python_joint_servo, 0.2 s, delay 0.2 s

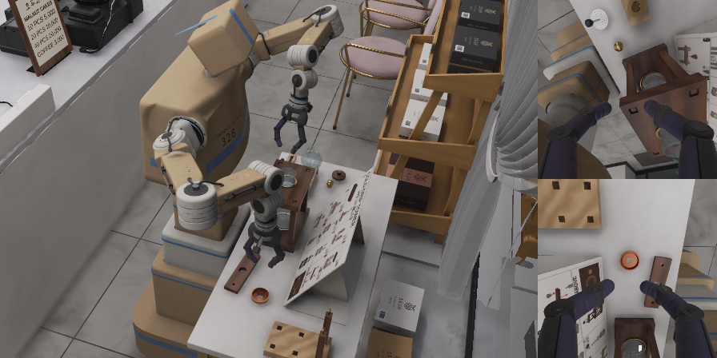R joints 116 58 -109 126 -84 11 -22, 317 -351 190, 0 0 -100, -100 3 0, 30, tips 0 -23 146, 0 23 147. L joints 118 25 -94 133 -62 21 6, 249 93 252, -9 -25 -96, 94 -34 0, 38, tips 0 28 146, 0 -27 146. Torso joints 457. Base. Camera 611 -1435 1483, -20 72 -66, 95 31 5
right.servo_j([2.020, 1.013, -1.906, 2.197, -1.459, 0.186, -0.382])
right.gripper.move(0.030)
right.move_thumb(0.000, -0.023, 0.146)
right.move_index(0.000, 0.023, 0.147)
left.servo_j([2.056, 0.436, -1.637, 2.327, -1.087, 0.363, 0.098])
left.gripper.move(0.038)
left.move_thumb(0.000, 0.028, 0.146)
left.move_index(0.000, -0.027, 0.146)
torso.move(0.457)
base.move(0.000, 0.000, 0.000)

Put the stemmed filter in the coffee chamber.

right.servo_j([2.020, 1.012, -1.907, 2.197, -1.459, 0.186, -0.382])
left.servo_j([1.961, 0.600, -1.757, 2.412, -1.144, 0.361, -0.598])
left.gripper.move(0.000)
left.move_thumb(0.000, 0.015, 0.143)
left.move_index(0.000, -0.010, 0.141)
